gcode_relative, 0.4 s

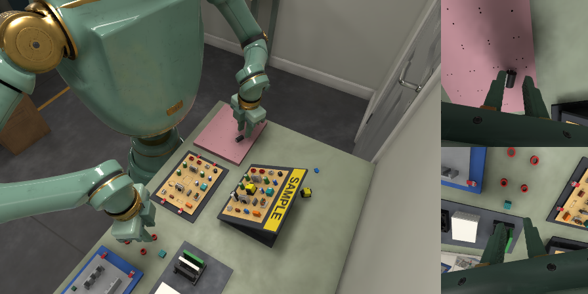R 346 -273 922, 13 12 -98, -67 74 0, 26. L 282 164 860, -1 -2 -100, 98 -19 0, 26. Base. Camera 648 -369 1585, -41 47 -79, 74 67 1

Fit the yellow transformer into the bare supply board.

T2 G91 G1 X18.2 Y44.8 Z12.9 A-2.6 B0.5 C-3.6 S29.6
